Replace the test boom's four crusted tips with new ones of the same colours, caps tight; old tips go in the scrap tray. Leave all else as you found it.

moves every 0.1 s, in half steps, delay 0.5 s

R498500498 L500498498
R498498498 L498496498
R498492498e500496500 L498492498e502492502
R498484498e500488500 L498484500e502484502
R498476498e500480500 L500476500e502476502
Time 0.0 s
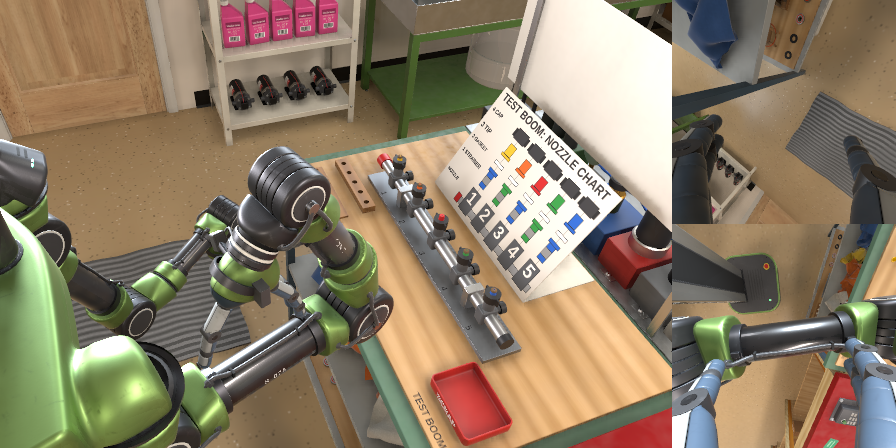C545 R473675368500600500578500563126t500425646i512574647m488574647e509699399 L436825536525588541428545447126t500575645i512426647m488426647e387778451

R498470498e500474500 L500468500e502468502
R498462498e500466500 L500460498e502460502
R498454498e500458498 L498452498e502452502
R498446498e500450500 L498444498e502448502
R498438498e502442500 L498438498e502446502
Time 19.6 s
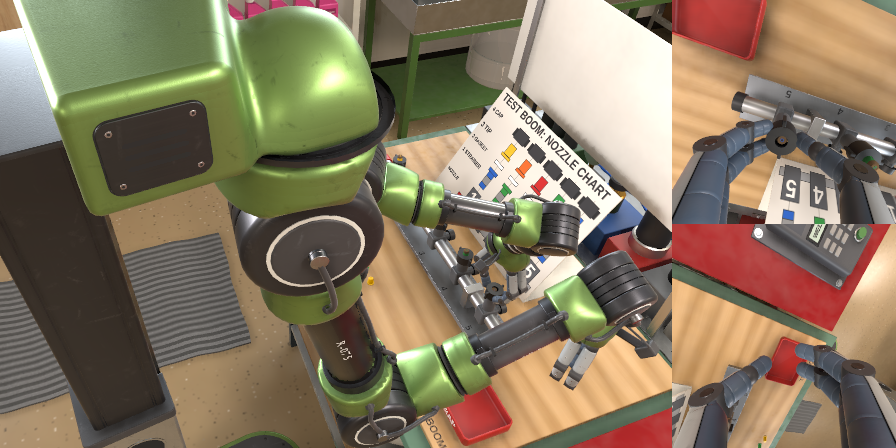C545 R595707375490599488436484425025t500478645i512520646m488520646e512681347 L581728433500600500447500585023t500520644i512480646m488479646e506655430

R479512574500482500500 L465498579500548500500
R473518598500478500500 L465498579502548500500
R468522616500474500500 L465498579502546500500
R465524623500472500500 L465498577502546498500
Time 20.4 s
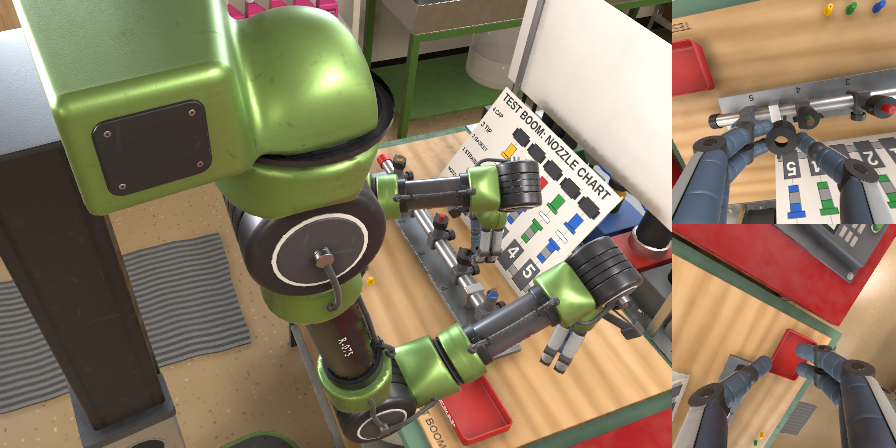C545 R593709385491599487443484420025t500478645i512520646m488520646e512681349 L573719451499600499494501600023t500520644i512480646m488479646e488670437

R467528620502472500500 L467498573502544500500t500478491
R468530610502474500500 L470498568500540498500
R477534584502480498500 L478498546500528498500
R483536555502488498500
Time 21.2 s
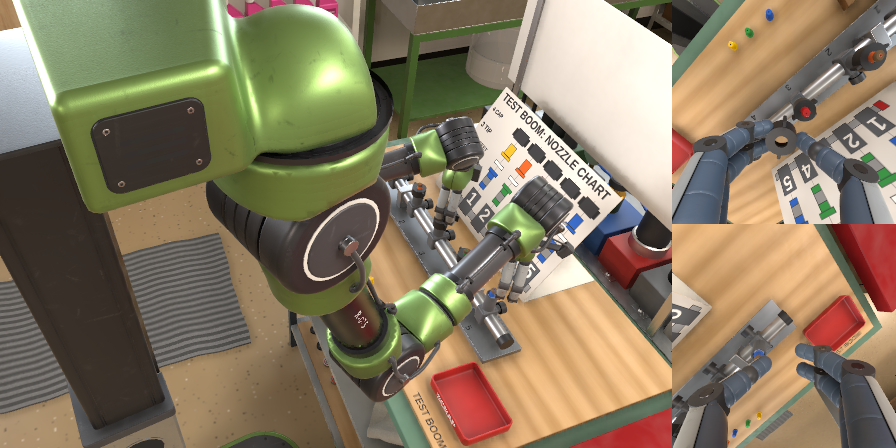C545 R582718426495599484473483405025t500478645i512520646m488520646e515678363 L563718477499600500547500589023t500520644i512480646m488479646e471678445

hold
hold
hold
R498498498
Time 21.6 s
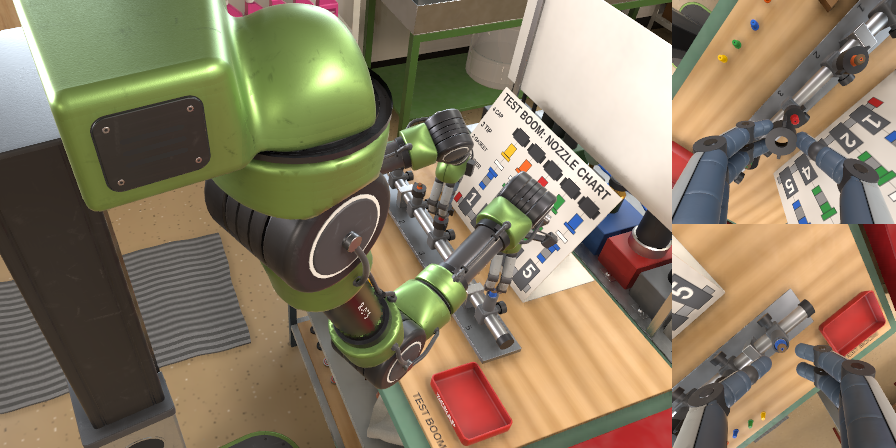C545 R580723434497599484478484404025t500478645i512520646m488520646e516677366 L561718480500600500552500585023t500520644i512480646m488479646e469679446

R498496496 L498498496
hold
hold
hold
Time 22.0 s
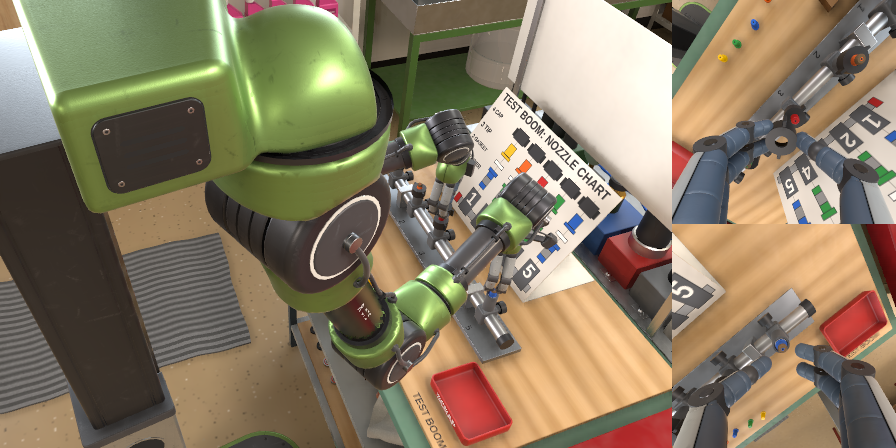C545 R580723434496599485478484404025t500478645i512520646m488520646e516677366 L561718480500600500552500585023t500520644i512480646m488479646e469679446

hold
R498516500t500504500i500496500m500496500
R498530500
R496536498i500496500m500496500
R498528498t500504500i500496500m500496500
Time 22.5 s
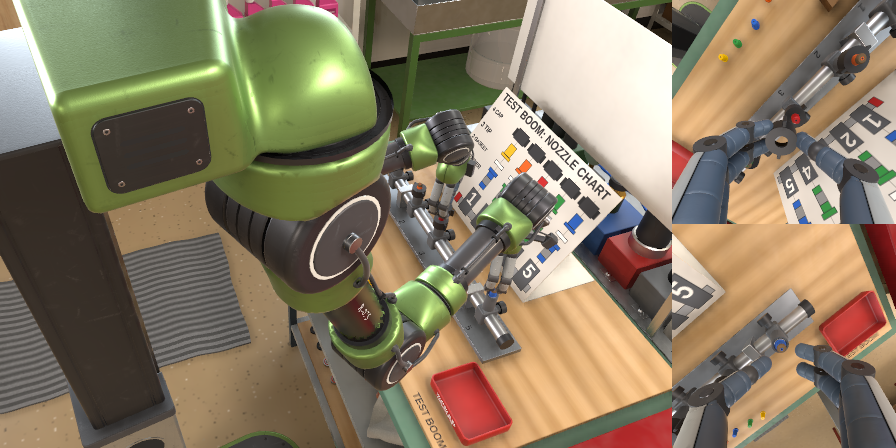C545 R580723433496599485478485404025t500478645i512520646m488520646e516677366 L561718480500600500552500585023t500520644i512480646m488479646e469679446

R498516498t500504500i500496500m500496500
R498508500t500504500i500496500m500496500
Rt500504500i500496500m500496500 Lm500522491
Rt500504500i500496500m500496500
R498500498t500504500i500496500m500496500
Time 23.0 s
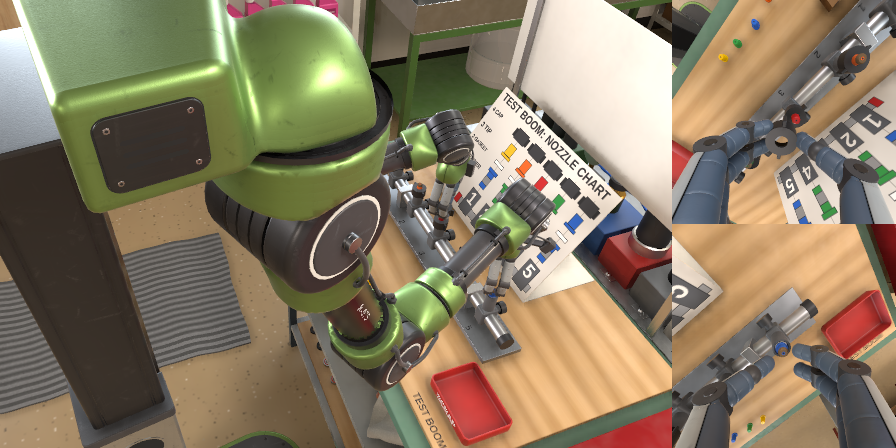C545 R580727433496599485478484404018t500481645i512517646m488517646e515677365 L561718480500600500552500585023t500520644i512480646m488479646e469679446

Rt500499500i500501500m500496500
Rm500496500
Rm500495500
Rt500502500i500498500m500500499
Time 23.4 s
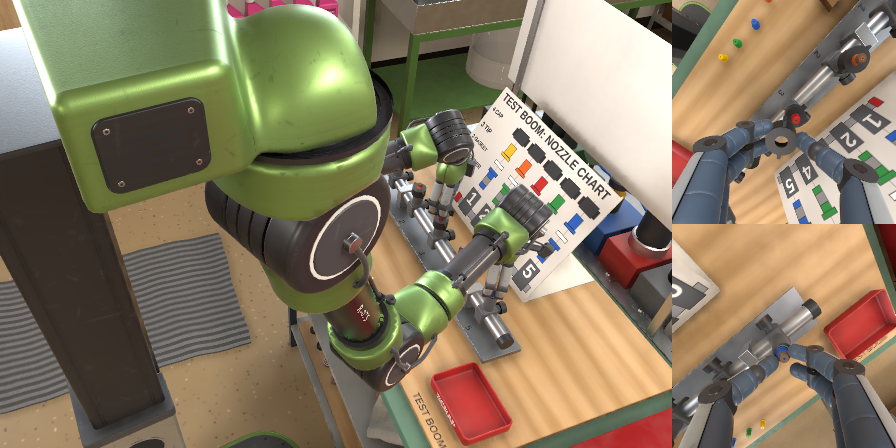C545 R580729433496599485478484404009t500486645i512513646m488512646e515678365 L561718480500600500552500585023t500520644i512480646m488479646e469679446

R498496500t500506499i500495499m500499499 L498498502
R498480500t500508497i500493498m500497498 L490498519500496500500
R496462496t500508496i500493497 L482498543500490500500
R494446479500496500500t500507497i500492497m500496499 L469498576500484500500
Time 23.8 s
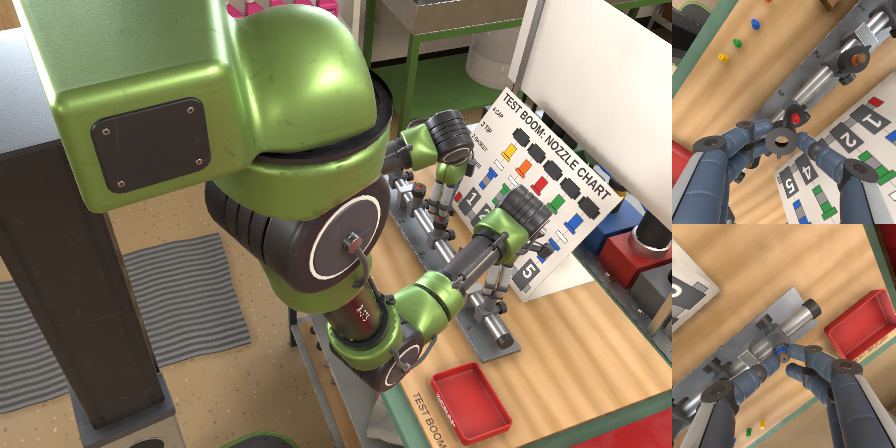C545 R580729433496599485478484404006t500487645i512512647m488508646e515678365 L561718480500600500552500585023t500520644i512480646m488479646e469679446

R490444457498492500500 L461498601500478500500
R483462422498486500500 L456498619500474500500
R477488394500480500500 L453498626500472500500
R471516375500476500500i500491496 L451500628502472500500
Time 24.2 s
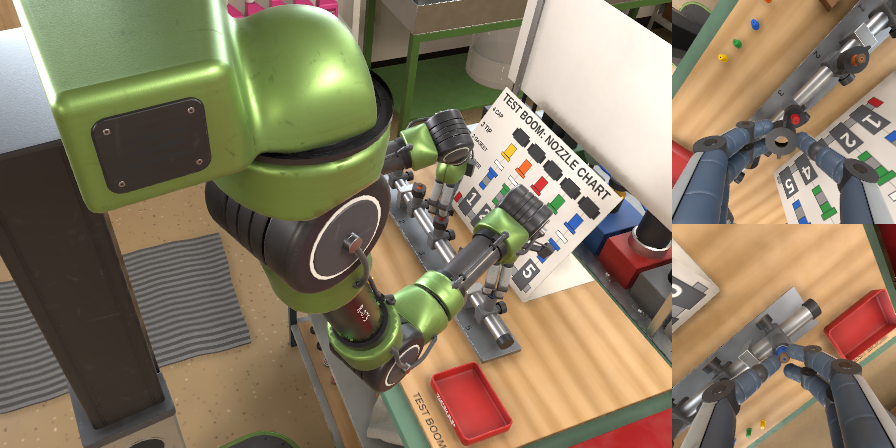C545 R580728433496599485478484404003t500489645i512511647m488506645e515678365 L561718480500600500552500586023t500520644i512480646m488479646e469679446

R471536369500474500500 L451498628502472500500
R472560379498472500500 L451498626502474500500
R475580391498472502500 L451498628502474500500
R479596414498474502500 L451500628502472500500
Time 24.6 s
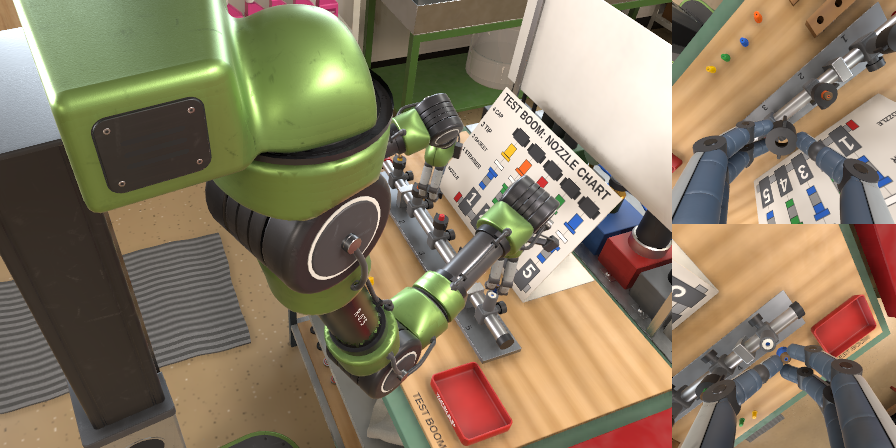C545 R579720427497599484482484403000t500490644i512512647m488502645e513679362 L556718496500600499542500591023t500520644i512480646m488479646e468679450

R484600430500476500500 L453498628502472500500
R488586451500480500500 L455498625500474500500
R491566465500486500500 L456498615500476500500
R494538481 L464498591502480500500
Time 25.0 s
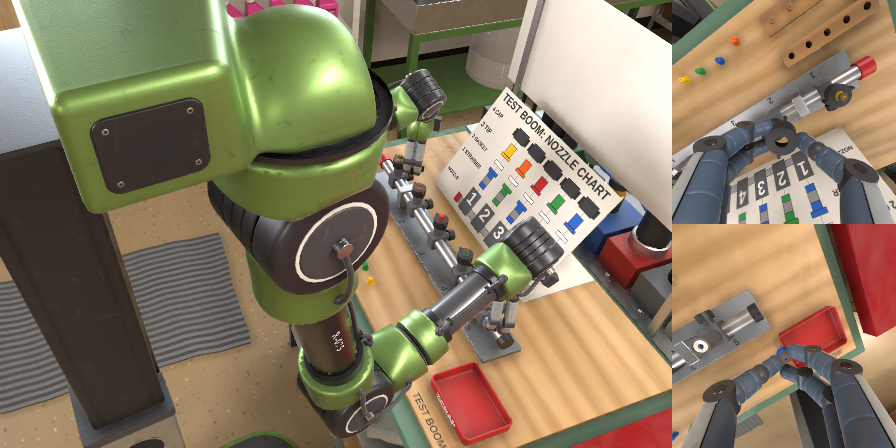C545 R574725406500599485496485401000t500490644i512512646m488502645e503683350 L548718517500600500526500596023t500520644i512480646m488479646e470677457

L472496566502484500500
L485496537
hold
hold
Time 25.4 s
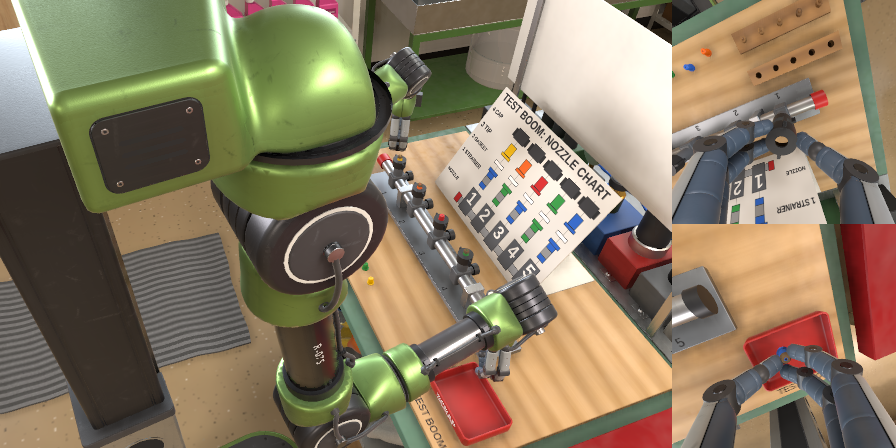C545 R572741393502599484511484402000t500490644i512512646m488502645e496684344 L540718539500600500511500599023t500520644i512480646m488479646e472673467

hold
hold
hold
R498518498
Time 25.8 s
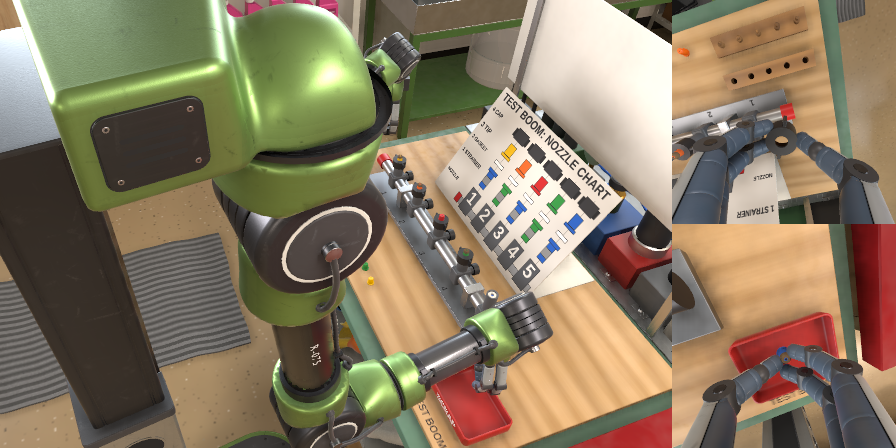C545 R571746391502599484514484402000t500490644i512512646m488502645e495684344 L535718553500600499501501600023t500520644i512480646m488479646e474670474

R498536496500498498500
R498544496 Lt500479492i500520492m500522490
R500540498 L498498498
R500528498
R498518498
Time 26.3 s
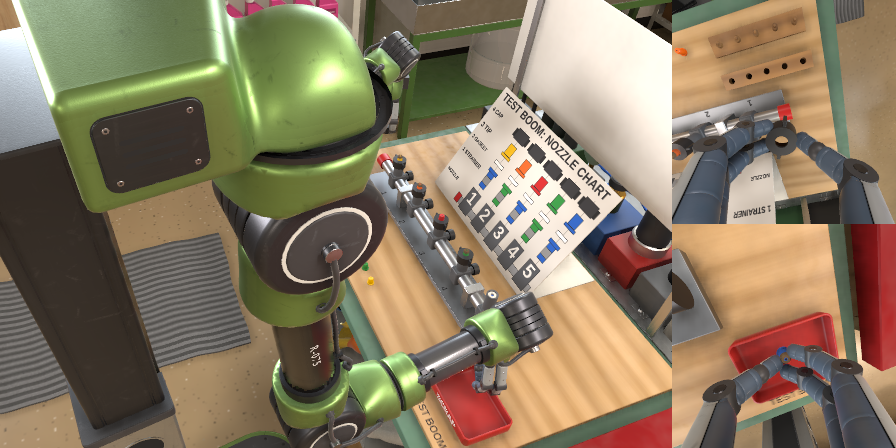C545 R571746391502599484514484402000t500490644i512512646m488502645e495684344 L535718553500600500500500600023t500520644i512480646m488479646e474670474

R498510498
Lt500477491i500518493m500520492
hold
hold
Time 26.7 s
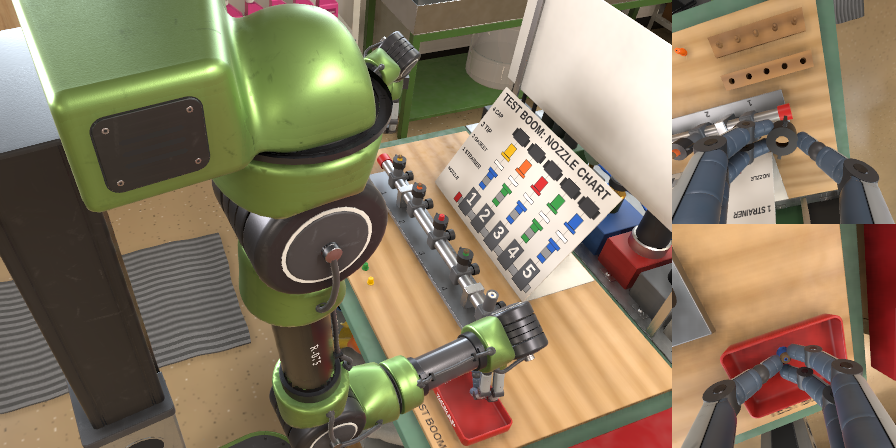C545 R571752391503599484514484402000t500490644i512512646m488502645e495684344 L535718553500600500500500600023t500520644i512481646m488480646e474670474

Rt500504499i500493498
R498500498t500501500i500497499
Rt500499500i500501500m500501500
Rt500498500i500502500m500503500
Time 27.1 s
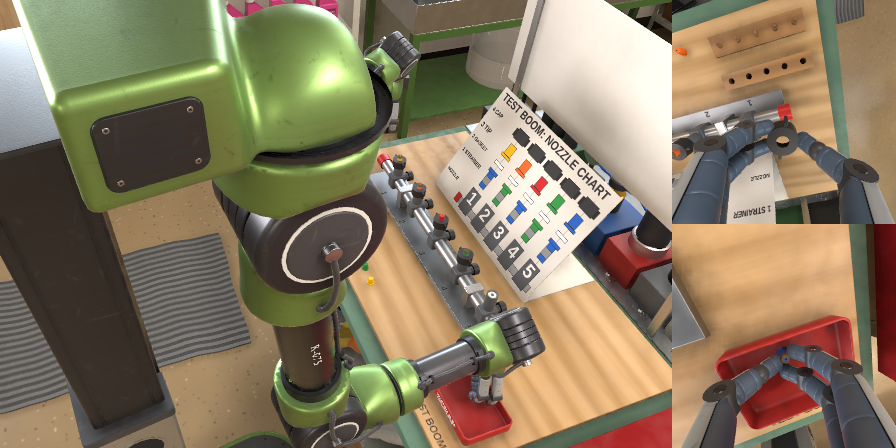C545 R571755391503599484514484402000t500490644i512512646m488502645e496684344 L535718553500600500500500600023t500521645i512481646m488480645e474670474

Rt500497499i500503499m500504500
R498496500t500496499i500504499m500505500
R498480500t500491500i500508500m500514501
R498460500t500493501i500506501m500514502
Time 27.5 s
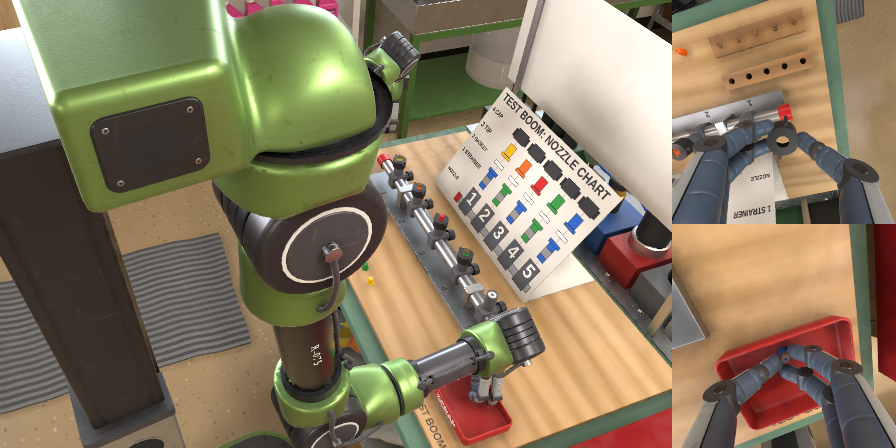C545 R571755391503599484514484402000t500489645i512512647m488502644e496684344 L535718553500600500500500600023t500521645i512481646m488480646e474670474

R493442509m500511502
R484436525500502500500t500498501i500501500m500506501
R467452555
R451474584500502502500
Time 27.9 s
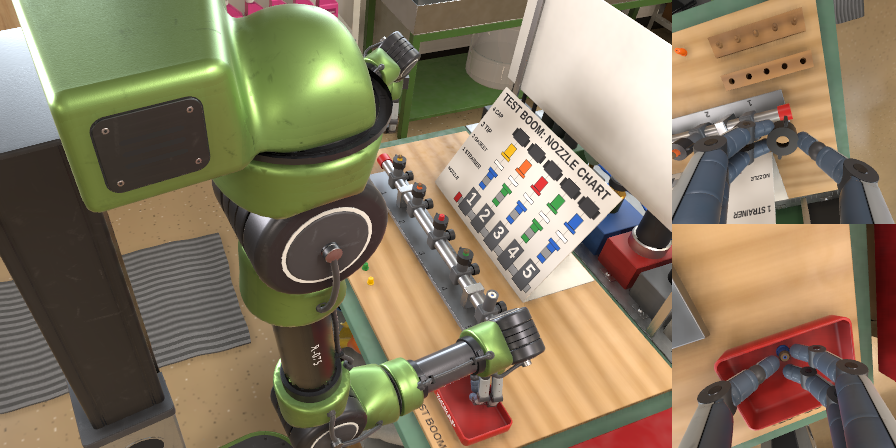C545 R571755391503599484514484402009t500486644i512516646m488507644e495684344 L535718553500600500500500600023t500521645i512481646m488480646e474670474

R439492605500502502500t500499500
R434498615
R432500616502504500500
R430502616
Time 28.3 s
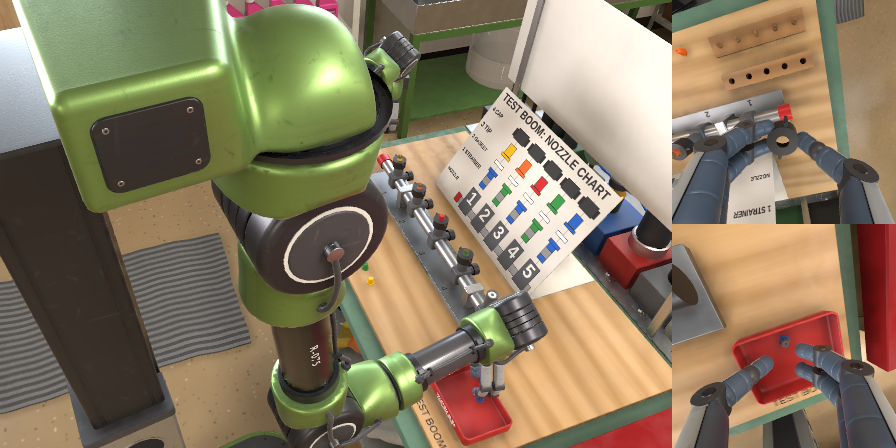C545 R570746394503599484514484402023t500479645i512521647m488519646e495684344 L535718553500600500500500600023t500521645i512481646m488480646e474670474

R430502616502504500500
R430502616
R432500616502502500500
R432500616502502500500
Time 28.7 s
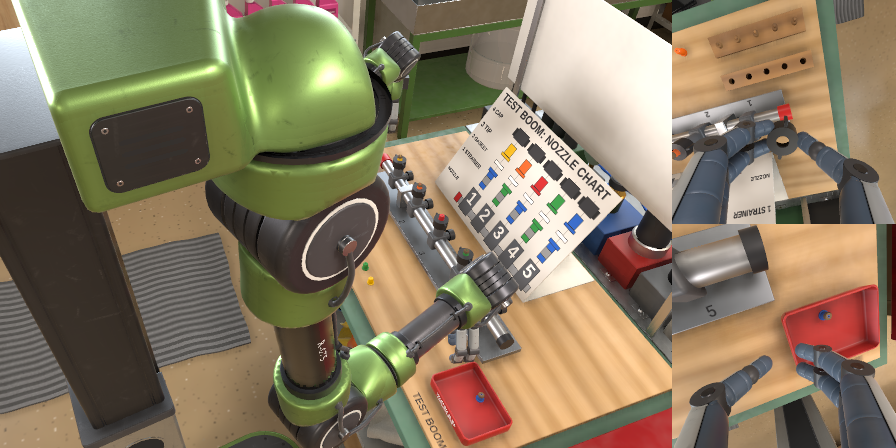C545 R560744411502599484513483402025t500479645i512521647m488520646e495684346 L535718553500600500500500600023t500521645i512481646m488480646e474670474

R432500616502504500500
R430500616
R430500616
R432500616502502500500
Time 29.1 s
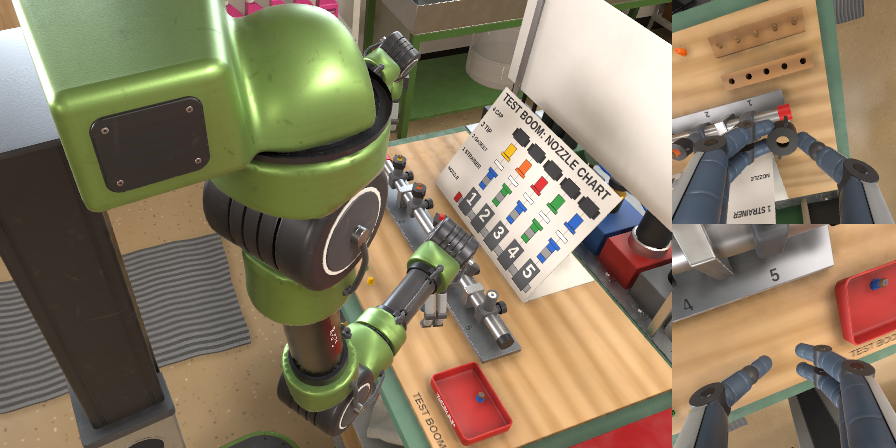C545 R548745431502599483511483402025t500478645i512521647m488520646e498683352 L535718553500600500500500600023t500521645i512481646m488480646e474670474

R432504616
R432508614502504500500
R434514607
R441518597
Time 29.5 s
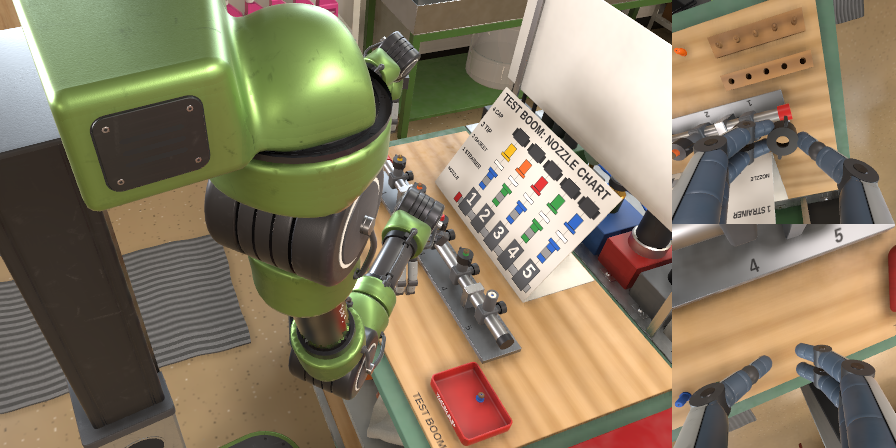C545 R537745451502599483509483402025t500478645i512521647m488520646e501681363 L535718553500600500500500600023t500521645i512481646m488480646e474670474

R453518576502502500500
R465514553
R479508528
hold
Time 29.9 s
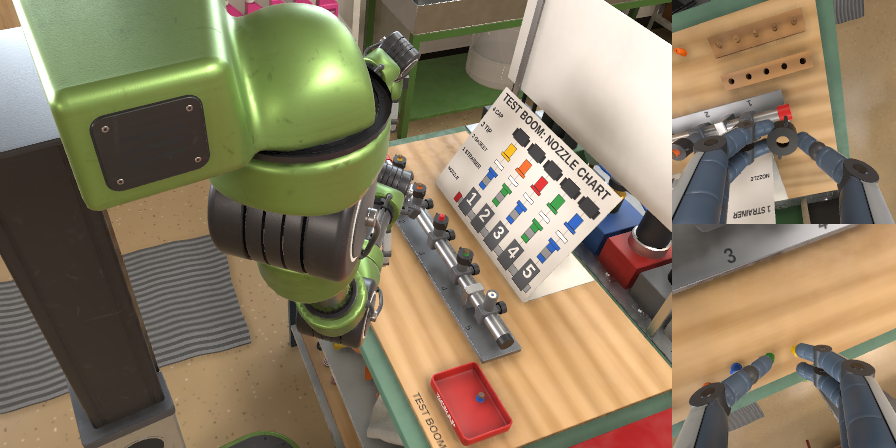C545 R525746471502599483508483402025t500478645i512521647m488520646e502676379 L535718553500600500500500600023t500521645i512481646m488480646e474670474

hold
hold
hold
hold
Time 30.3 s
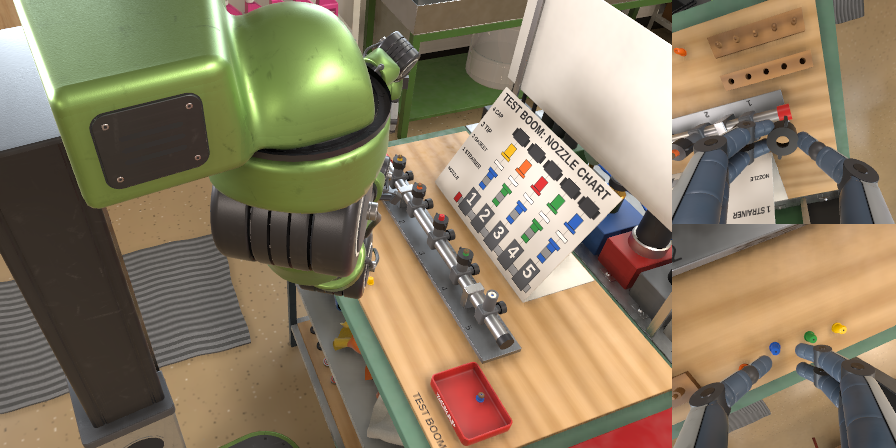C545 R518749484501599483507483402025t500478645i512521647m488520646e501668394 L535719554500600500500500600023t500521645i512481646m488480646e474670474

hold
hold
R500498496
hold
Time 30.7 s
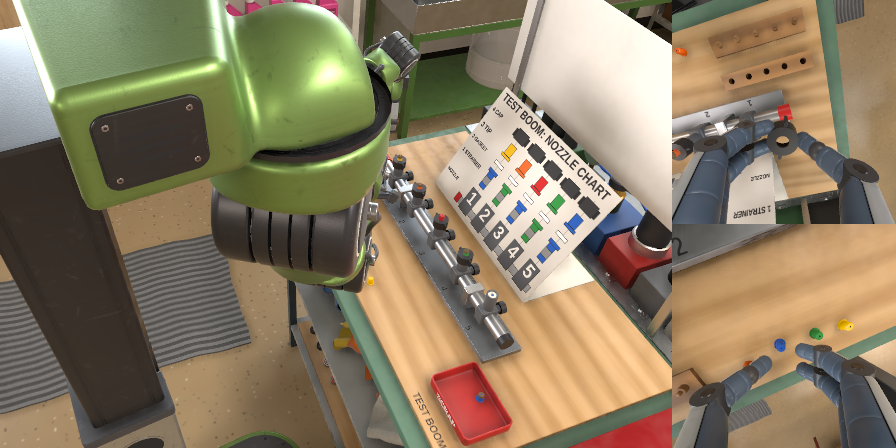C545 R517750485501599484507484402025t500478645i512521647m488520646e501666395 L535718553500600500501500600023t500521645i512481646m488480646e474670474

hold
R500514496t500505500i500495500m500495500
R498530496
R498536496t500505500i500495500
R498530496t500505500i500495500m500495500
R498518498t500505500i500495500m500495500
Rt500505500i500495500m500495500
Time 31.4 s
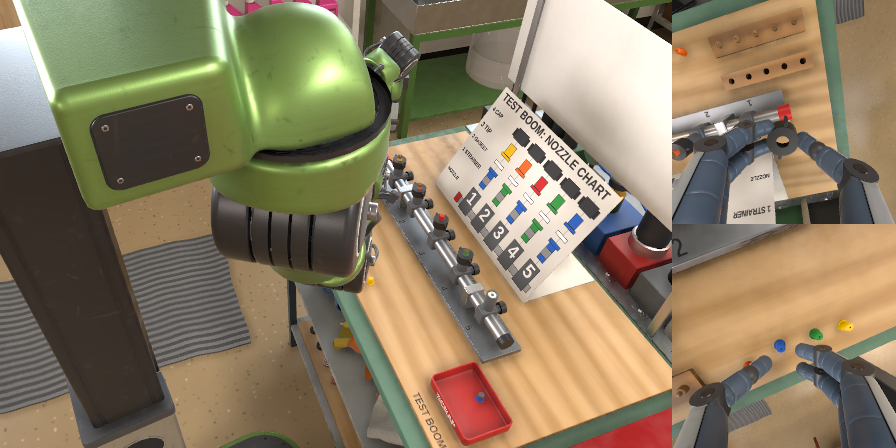C545 R517750485501599484507484402025t500478645i512520647m488520646e501666395 L535718553500600500500500600023t500521645i512481646m488480646e474670474

Rt500505500i500495500m500495500
R498500496t500500501i500499500m500495500
Rt500499500m500495500
Ri500500499m500495500
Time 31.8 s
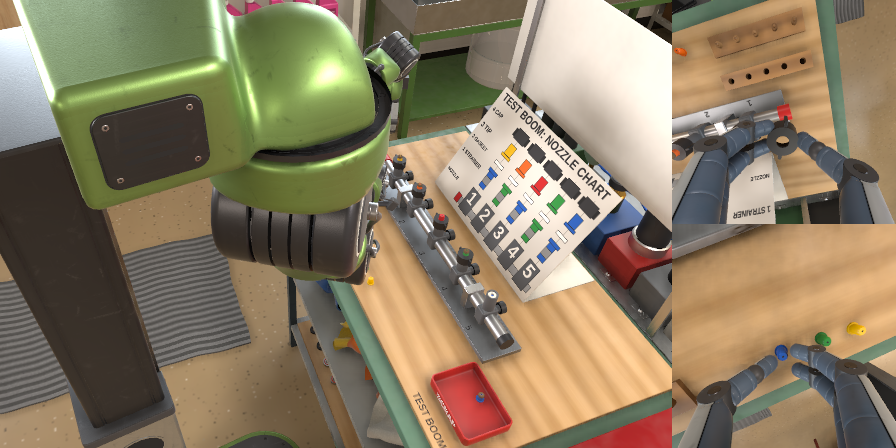C545 R517756485501599484507484402012t500485645i512514647m488514646e501665398 L535718553500600500500500600023t500521645i512481646m488480646e474670474

Rt500505498i500496499m500499499
R500498498t500509497i500494498m500498498
Rt500511496i500492497m500497497
R500494498t500508497i500491497
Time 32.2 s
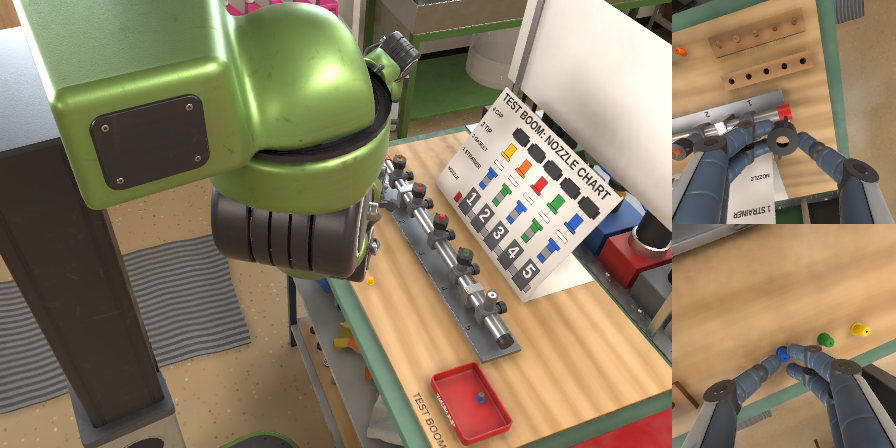C545 R517756485501599484507484402005t500488646i512512647m488508647e502664398 L535718553500600500500500600023t500521645i512481646m488480646e474670474

R498480496m500498499
R500462496i500490496
R509434489
R522414480500504500500
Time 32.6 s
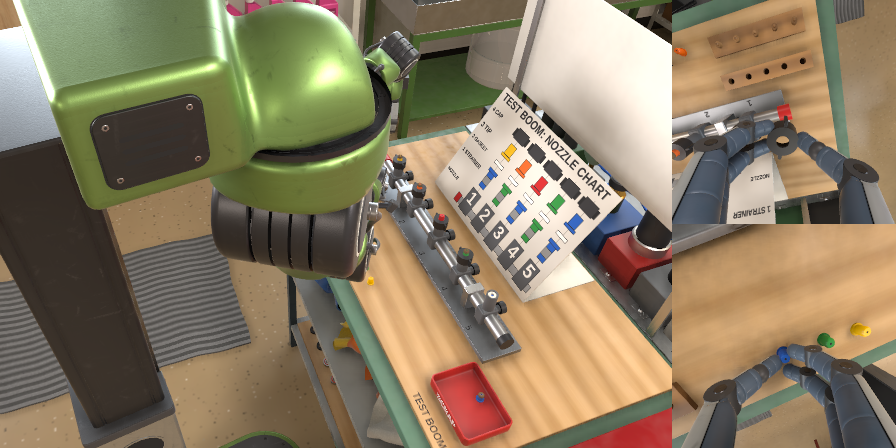C545 R517757485501599484507484402001t500490645i512512647m488505645e502664399 L535718553500600500500500600023t500521645i512481646m488480646e474670474

R544408458500506500500 Lt500476490
R566414439500510500500 L501498494
R583422427500512500500 L506498476500504500500
R589426421500512500500 L514498453500510500500
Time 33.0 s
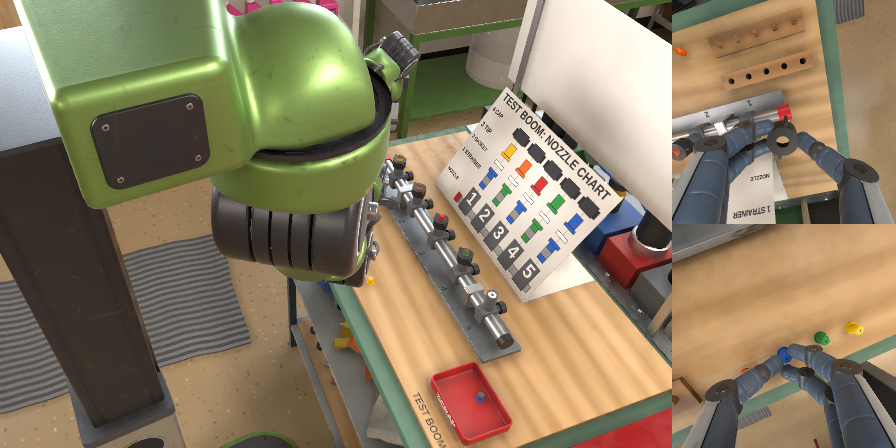C545 R517753485501599484507484402000t500491645i512512647m488503644e501665397 L535718553500600500500500600023t500521645i512481646m488480646e474670474

R591426422498512500500 L527498420500516500500
R591428420498514500500 L535496395500522500500
R594436418498514500500 L541496377500526500500
R598446414498514500500 L544498369500528500500
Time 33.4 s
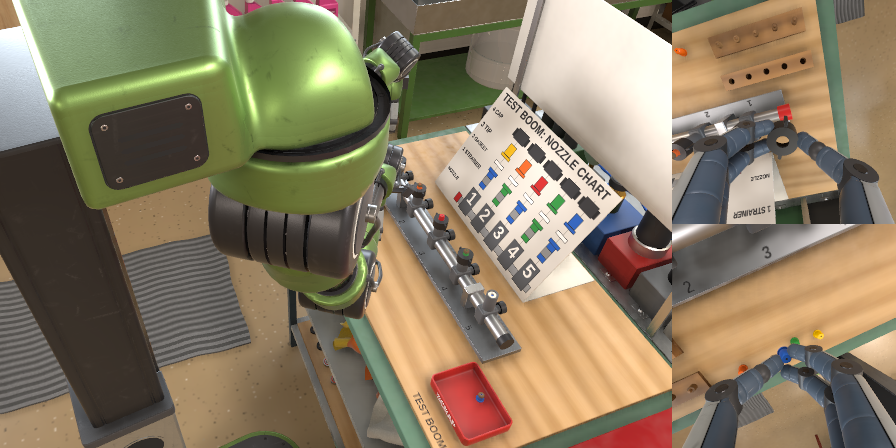C545 R525738479501599485503485401000t500491645i512512647m488503644e502671388 L535718553500600500501500600023t500521645i512481646m488480646e474670474

R602460413498514500500 L544498367500528500500
R604476411498514500500 L546498367500528500500
R604490411500512500500 L546498369500528500500
R604498411500512500500 L546500367500528500500
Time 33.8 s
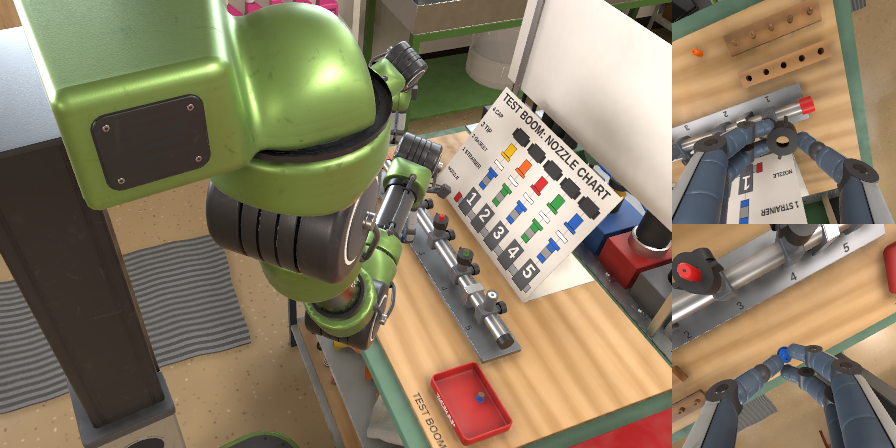C545 R541726466499599485495485401000t500491645i512512647m488503644e505675378 L540718540500600500510500599023t500521645i512481646m488480646e472673468

R600502414500512500500 L544500367498528500500
R591502420498512500500 L544498369498528500500
R574502434498510500500 L543498375498528500500
R555500451 L538498383498526500500
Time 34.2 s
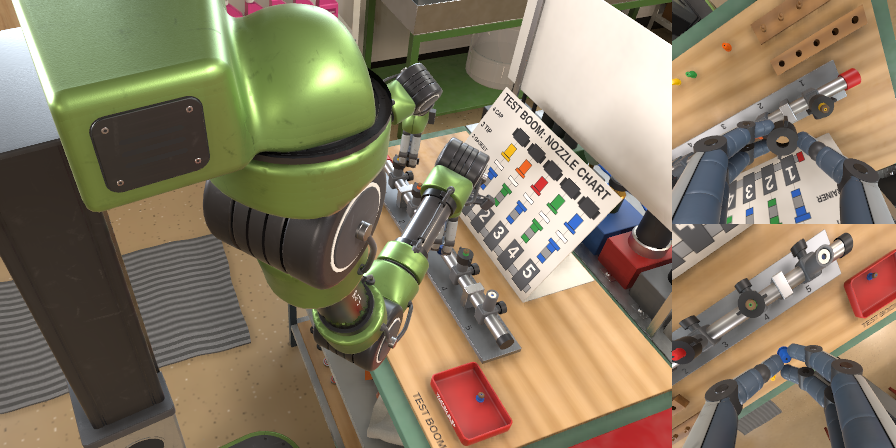C545 R558720452498599485487485402000t500491645i512512647m488503644e509677372 L547718518500600500526500596023t500521645i512481646m488480646e470677458

R531500473500504498500 L530498406498520500500
R513500487 L522498430500514500500
L511498461500508500500
hold
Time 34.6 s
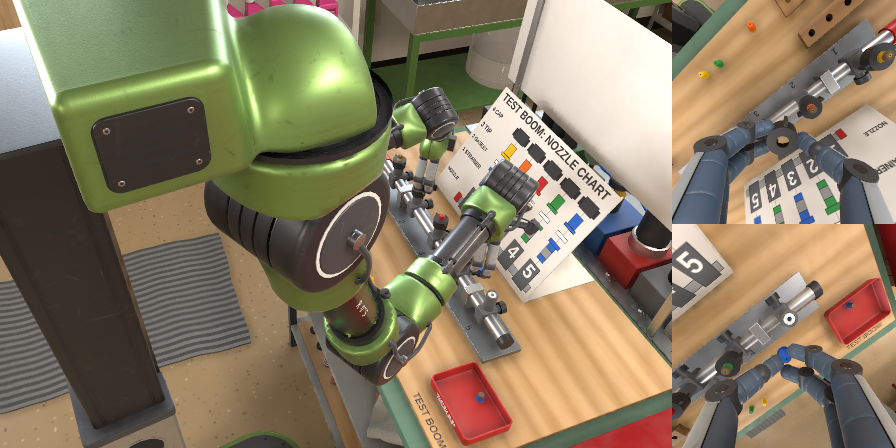C545 R575720438496599485481485403000t500491645i512512647m488503644e514677367 L555718496500600500542500591023t500521645i512481646m488480646e468678451

hold
hold
hold
R498498498
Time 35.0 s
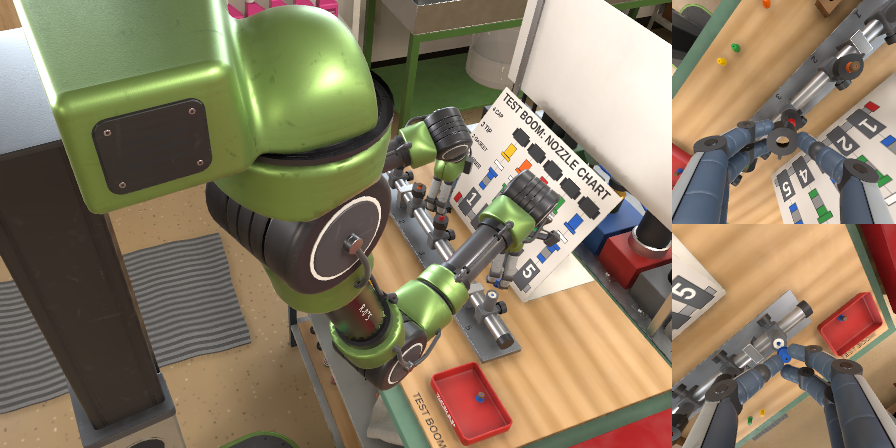C545 R580721433496599485478485404000t500491645i512512647m488503644e516677366 L561718481499600501552500585023t500521645i512481646m488480646e469679446

R498500498 L498498498
R498512500t500505498i500489496
R498528502
R498534502
R498532502
R498524500
R498518500
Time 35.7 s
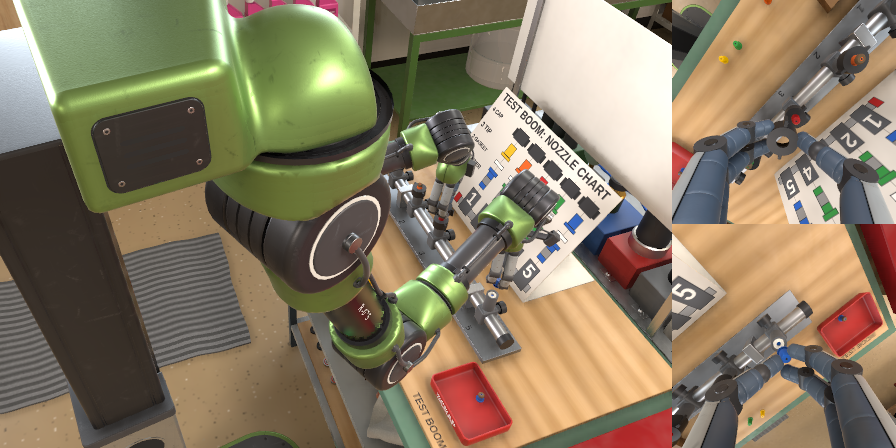C545 R580721433497599485478485404000t500491645i512512647m488503644e516677366 L561718480499600500553500585023t500521645i512481646m488480646e469679446

R498512500
R498508500
hold
hold
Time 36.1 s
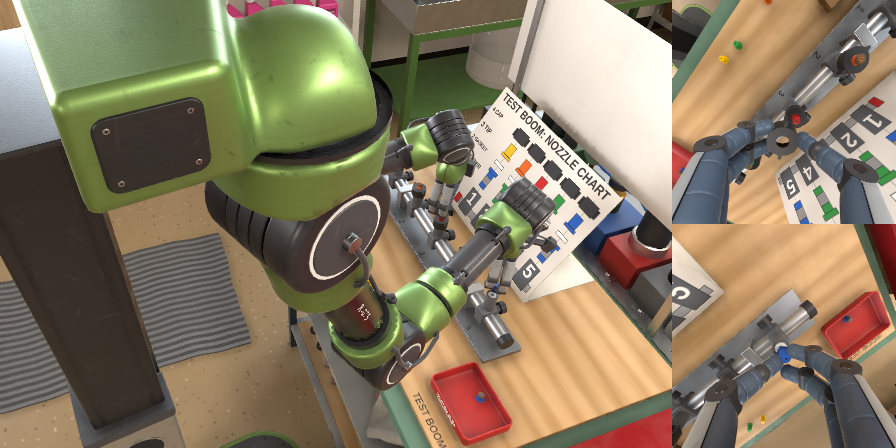C545 R580726433497599485478484404000t500491645i512512647m488503644e516677366 L561718480499600500553500585023t500521645i512481646m488480646e469679446

hold
hold
hold
hold
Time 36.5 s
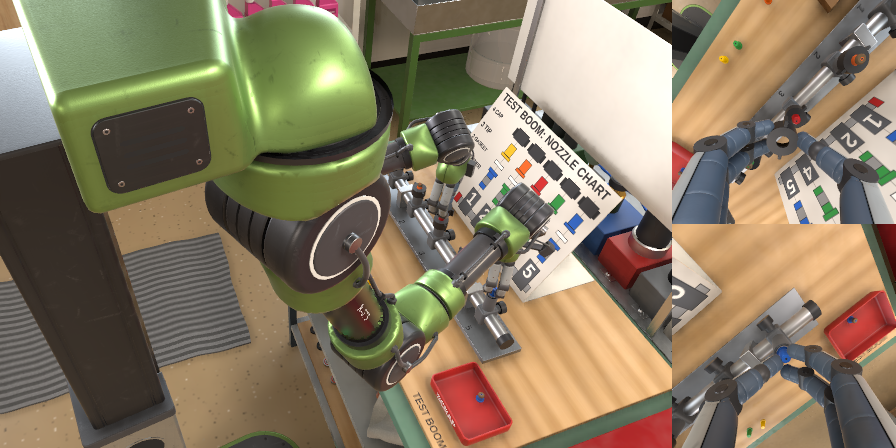C545 R580729433497599485478485404000t500491645i512512647m488503644e516677365 L561718480499600500553500585023t500521645i512481646m488480646e469679446

R496498500
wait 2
R498500498t500503499i500494498
Rt500501500i500499500
Rt500499500i500502500m500502500
R498500500t500497500i500503500m500503500
Rt500496499i500503499m500505500
R498496500t500491500i500507499m500511501
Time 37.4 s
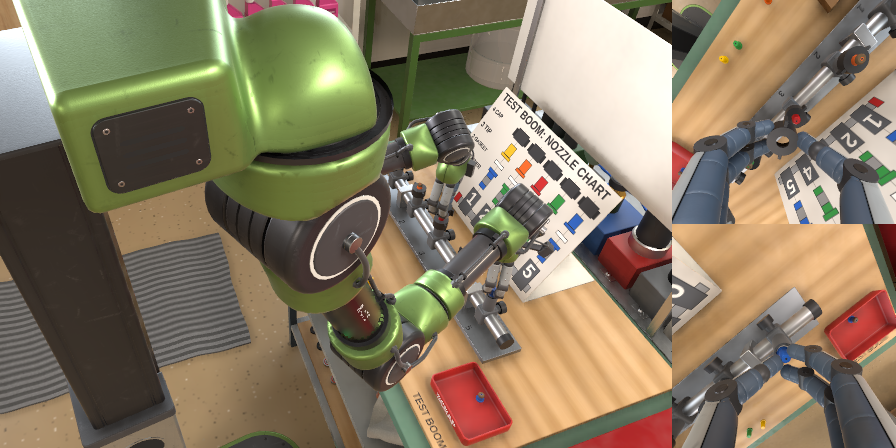C545 R580729434497599485478485404000t500491645i512512647m488503644e515677365 L561718480499600500553500585023t500521645i512481646m488480646e469679446

R498478498t500491500m500513502
R498456496i500504500m500511502
R502442478500504500500m500507502
R508440455500510500500m500504501 L500498496500498498500
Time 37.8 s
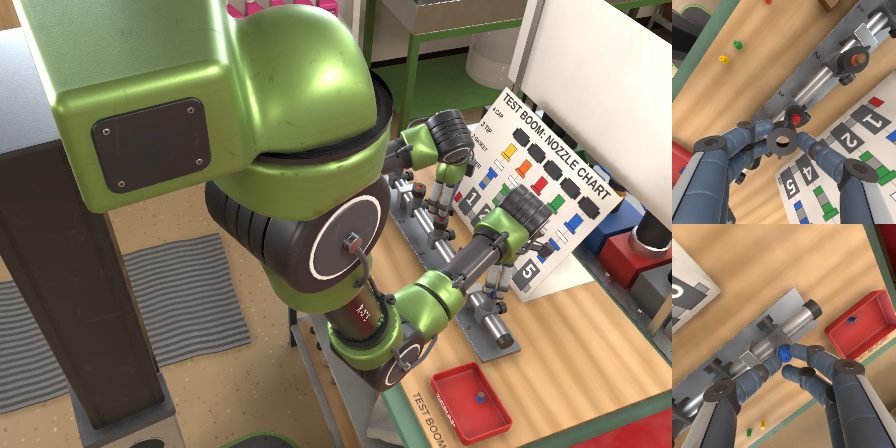C545 R580729433497599485478485404004t500488645i512515647m488505644e515678365 L561718480499600500553500585023t500521645i512481646m488480646e469679446

R517458417500520502500 L506498480500488498500
R524476388500526502500 L514498459500478498500
R528492366498530500500m500501500 L523498440500466500500
R528496358498532500500 L528500428500458500500
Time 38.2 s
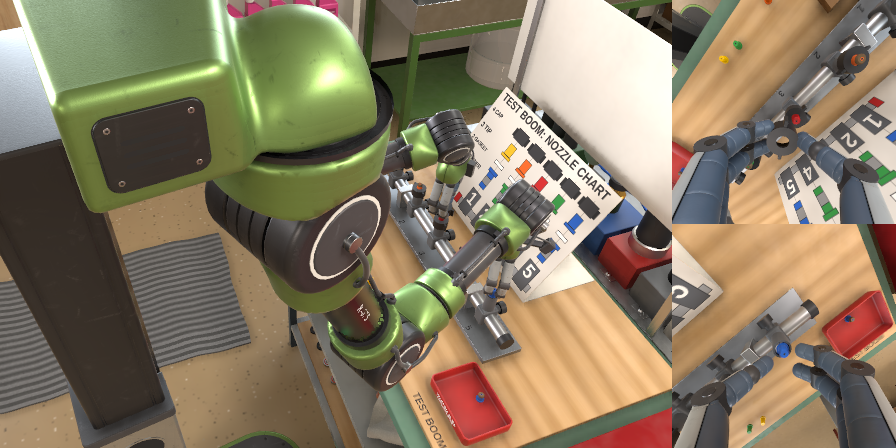C545 R580725433497599485478485404022t500479645i512520647m488517646e515677365 L561718480499600500553500585023t500521645i512481646m488480646e469679446

R528498358498532500500 L531500422500454500500
R528498360500532500500 L531500420500454500500
R528498362498532500500 L531498422500454500500
R526496366498532500500 L529498422500452500500
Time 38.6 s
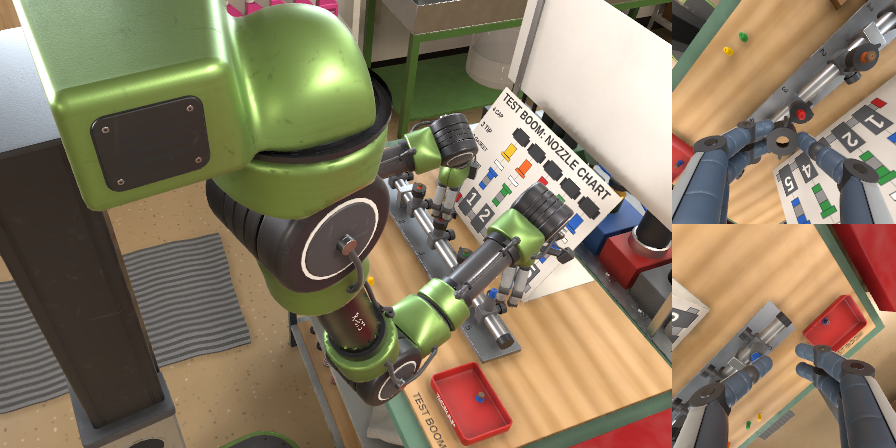C545 R583718420495599486468485407024t500479645i512521647m488520646e514679361 L563718476500600500546500589023t500521645i512481646m488480646e470678445

R522496381498528500500 L529498422500452500500
R518496403498522500500 L531498422500452500500i500517494m500519493
R511498439498514500500 L531498422500454500500
L531498424498454500500
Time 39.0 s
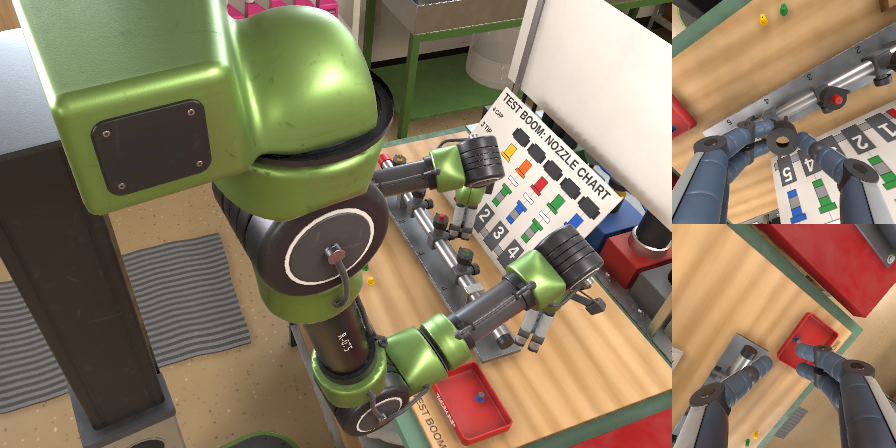C545 R588718396492599487451485414025t500479645i512521647m488520646e509682352 L568719463500600500521500598023t500521645i512481646m488480646e477676442

L529498426498454500500
R496498500 L526500428498452500500
R496498502 L521510440500452500500
L516520455500454500500
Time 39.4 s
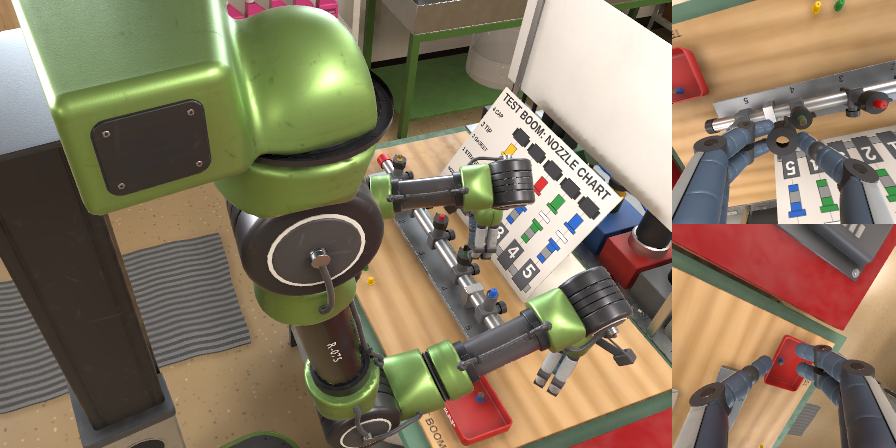C545 R593718376490599488438485423025t500479645i512521647m488520646e507683346 L574719450500600501493499600023t500520645i512481646m488480646e487671437

L508532475500460500500
L501538490498466500500
L496538498498478500500
L496532502498488500500
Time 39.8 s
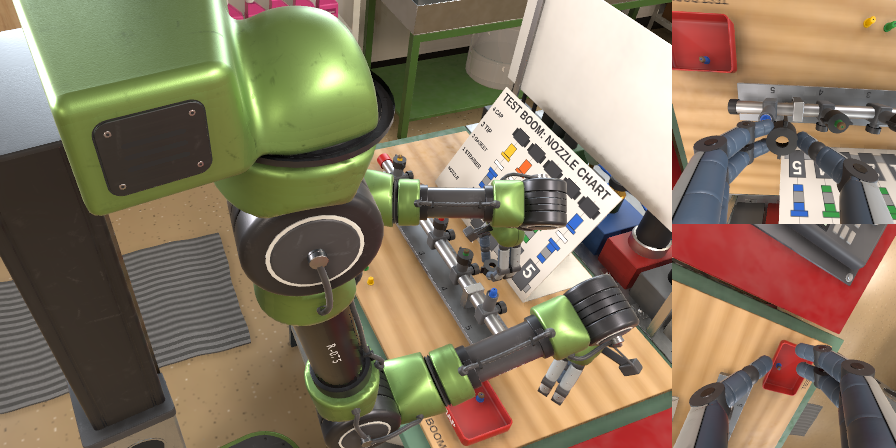C545 R593718374490599488436484424025t500479645i512521647m488520646e507683346 L579719437500600500467500594023t500520645i512481646m488480646e497663432

L496520502
hold
hold
hold
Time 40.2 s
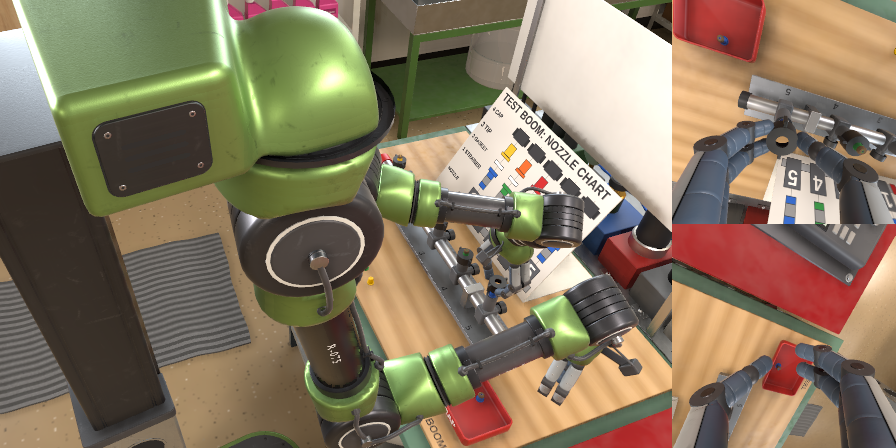C545 R593718374490599488436484424025t500479645i512521647m488520646e507683346 L581724433500600501446500584023t500520645i512481646m488480646e505656429

hold
hold
hold
R498498504 L496498504
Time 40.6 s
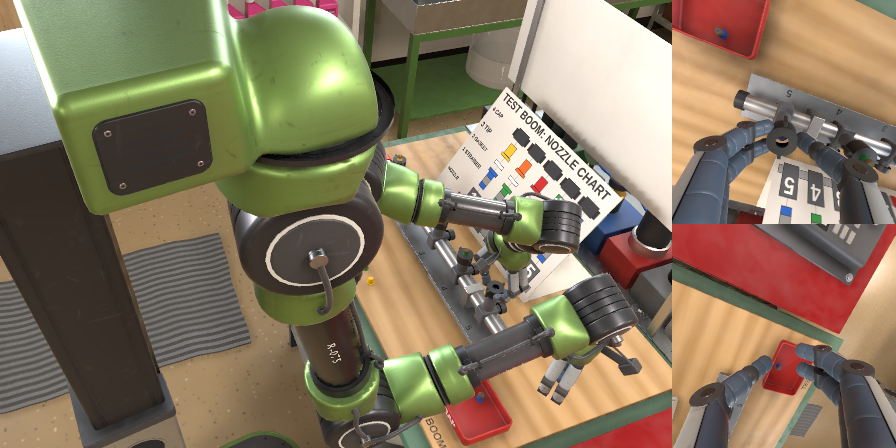C545 R593718374490599488436484424025t500479645i512521647m488520646e507683346 L581728433500600500443500582023t500520645i512481646m488480646e507654430

hold
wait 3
L496498498
L494500497
L494504497
